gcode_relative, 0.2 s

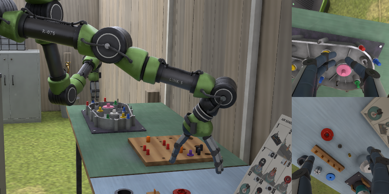R 706 -236 134, 0 -1 -100, 94 -34 0, 126, tips 0 -75 146, 12 74 147, -12 74 147. L 176 703 121, 4 -5 -100, -42 90 -6, 21, tips 0 20 145, 12 -18 147, -12 -18 147. Base. Camera 668 -1392 567, -10 97 -20, 99 11 3

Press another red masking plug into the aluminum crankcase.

T2 G91 G1 X28.2 Y-31.7 Z0.6 A-0.3 B0.4 C-5.8 S21.1
